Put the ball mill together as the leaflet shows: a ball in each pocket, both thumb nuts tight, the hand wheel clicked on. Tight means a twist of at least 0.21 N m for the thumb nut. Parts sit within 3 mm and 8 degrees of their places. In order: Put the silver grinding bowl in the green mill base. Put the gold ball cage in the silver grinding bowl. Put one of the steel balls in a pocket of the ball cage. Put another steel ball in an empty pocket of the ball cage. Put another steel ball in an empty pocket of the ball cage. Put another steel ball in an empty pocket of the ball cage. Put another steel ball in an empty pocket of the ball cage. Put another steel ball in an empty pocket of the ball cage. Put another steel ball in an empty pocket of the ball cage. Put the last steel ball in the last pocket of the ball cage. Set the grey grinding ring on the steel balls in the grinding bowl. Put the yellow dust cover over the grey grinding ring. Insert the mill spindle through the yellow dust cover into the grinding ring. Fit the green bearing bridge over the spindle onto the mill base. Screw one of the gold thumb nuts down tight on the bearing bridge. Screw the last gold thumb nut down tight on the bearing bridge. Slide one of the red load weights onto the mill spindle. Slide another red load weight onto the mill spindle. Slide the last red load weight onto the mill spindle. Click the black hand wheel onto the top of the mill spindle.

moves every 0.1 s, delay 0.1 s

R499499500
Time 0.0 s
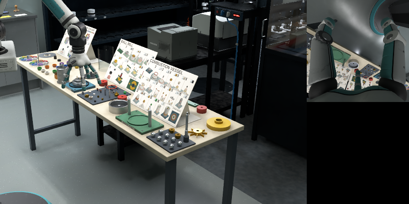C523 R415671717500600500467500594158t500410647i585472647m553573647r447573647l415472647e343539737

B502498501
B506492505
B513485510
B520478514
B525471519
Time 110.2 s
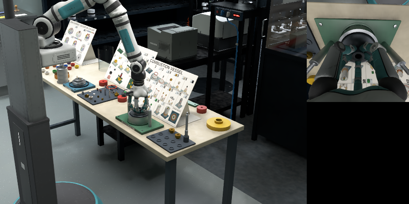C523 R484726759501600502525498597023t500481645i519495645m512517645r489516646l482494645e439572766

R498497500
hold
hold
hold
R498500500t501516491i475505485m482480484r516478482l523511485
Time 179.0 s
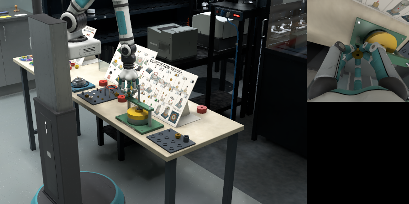C523 R469710778499600500494500400023t500481646i518494646m512516645r488516645l481493645e446549789

R499499499500551500500
R499498500500551500500
R498499500500551500500
R498499500499551501500i486503492r509488492l514507491
R499499500499551501500
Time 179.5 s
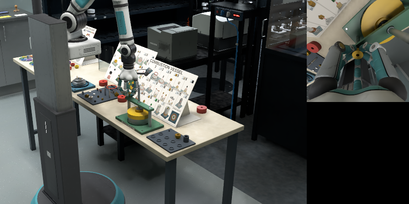C523 R470710778500600501414500449023t500481646i518495645m512516645r488516645l481493646e446549788

R499499500500551500500
R498499500500545500500
R499499500500525500500
R499498500500507500500
Rt500509495i490501495m491492493r506491494l511505494
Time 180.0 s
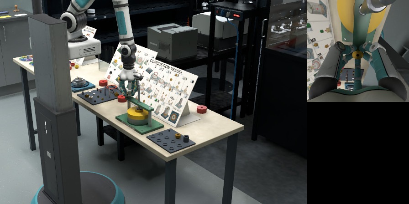C523 R469710778499600501402499518023t500481646i518495645m512516646r488516645l481493645e446549788

Rt500508496i492500496m492493494r505492495l509505495
Rt500505498i494500498m494496497r504495497l506503497
R499499501500498500500t500501499i498500499m499499499r501498499l502501499
R499499501500495500500t500500499i500500499m500499500r501500500l500500499
R499499500500494500500t500499500i500500499m501500500r500501500l499500500
R499499500500489500500i500499500r500501500
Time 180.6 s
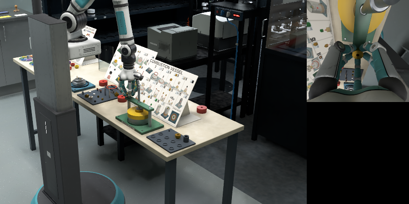C523 R469710778499600501401499514026t500479646i519494646m513517646r487517646l480492646e446549789

R499499501500472500500t500499500i501499500m501501500r500501500l499500500
R499499501500456500500t500497500i503499500m502503500r498503500l497500500
R499499501500450499500
R499499501501449499500m501502500r499502500l499500500
R499499500501449500500t500498500i502499500
